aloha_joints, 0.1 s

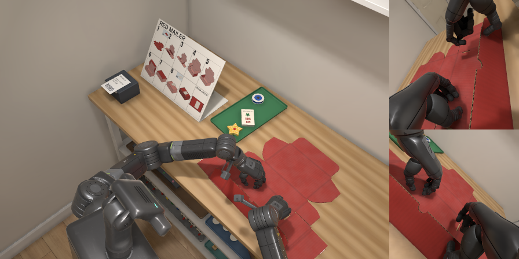R joints 77 33 -64 109 43 -83 51, 556 -82 855, 8 1 -100, 97 25 8, 27, tips 16 18 106, 16 76 107, 6 44 74, -10 40 66, -21 39 60. L joints 69 26 -50 87 63 -71 -5, 598 67 818, 3 -3 -100, -64 77 -4, 19, tips 16 -30 123, 21 -65 125, 4 -65 125, -12 -65 122, -28 -67 110. Torso joints 181. Base. Camera 15 -392 2045, 36 51 -78, 81 -58 -1
[1.208, 0.458, -0.880, 1.516, 1.091, -1.246, -0.081, 0.20, 0.016, -0.030, 0.123, 0.021, -0.065, 0.125, 0.004, -0.065, 0.125, -0.012, -0.065, 0.122, -0.028, -0.067, 0.110, 1.351, 0.581, -1.118, 1.900, 0.751, -1.443, 0.898, 0.28, 0.016, 0.018, 0.106, 0.016, 0.076, 0.107, 0.006, 0.044, 0.074, -0.010, 0.040, 0.066, -0.021, 0.039, 0.060, 0.181, 0.000, 0.000, 0.000]

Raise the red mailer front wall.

[1.179, 0.466, -0.889, 1.518, 1.081, -1.227, -0.087, 0.40, 0.019, -0.012, 0.126, 0.021, -0.065, 0.125, 0.004, -0.064, 0.125, -0.012, -0.065, 0.122, -0.027, -0.067, 0.110, 1.310, 0.632, -1.112, 2.018, 0.663, -1.419, 0.961, 0.27, 0.016, 0.018, 0.105, 0.016, 0.076, 0.107, 0.006, 0.044, 0.074, -0.010, 0.040, 0.066, -0.021, 0.039, 0.059, 0.180, 0.000, 0.000, 0.000]
